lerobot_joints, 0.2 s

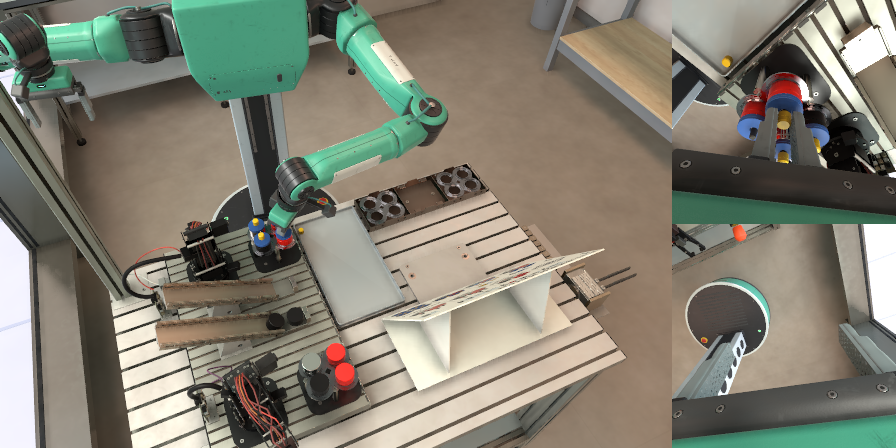R joints 110 98 -76 134 -67 116 -139, 294 -449 1169, -1 -1 -100, 0 -100 1, 110. L joints 73 23 -78 94 -92 89 -61, 553 8 947, -17 -20 -97, 77 -64 0, 14. Torso joints 661. Base. Camera 1331 -14 1926, -61 12 -78, 21 98 -1
{"right_j1.pos": 109.6, "right_j2.pos": 98.4, "right_j3.pos": -75.7, "right_j4.pos": 134.5, "right_j5.pos": -67.0, "right_j6.pos": 116.2, "right_j7.pos": -139.1, "right_grip.pos": 100, "left_j1.pos": 73.2, "left_j2.pos": 22.7, "left_j3.pos": -78.0, "left_j4.pos": 93.5, "left_j5.pos": -92.0, "left_j6.pos": 88.7, "left_j7.pos": -61.0, "left_grip.pos": 13, "t1.pos": 660.9, "forward.pos": 0.0, "left.pos": 0.0, "turn_left.pos": 0.0}

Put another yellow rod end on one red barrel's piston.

{"right_j1.pos": 109.5, "right_j2.pos": 98.3, "right_j3.pos": -75.8, "right_j4.pos": 134.4, "right_j5.pos": -67.1, "right_j6.pos": 116.1, "right_j7.pos": -139.1, "right_grip.pos": 100, "left_j1.pos": 72.8, "left_j2.pos": 22.6, "left_j3.pos": -78.3, "left_j4.pos": 93.2, "left_j5.pos": -92.5, "left_j6.pos": 88.3, "left_j7.pos": -61.3, "left_grip.pos": 0, "t1.pos": 660.6, "forward.pos": 0.0, "left.pos": 0.0, "turn_left.pos": 0.0}
